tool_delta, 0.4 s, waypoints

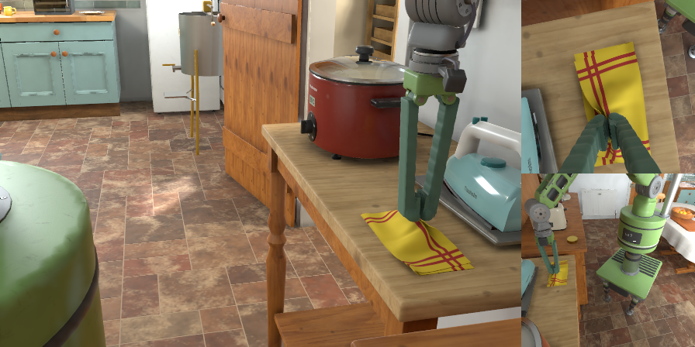R 253 358 782, 1 100 1, -99 1 -16, 0. Camera 1287, 0 36 93, 100 -1 0

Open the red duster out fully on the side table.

R498542468499501495503
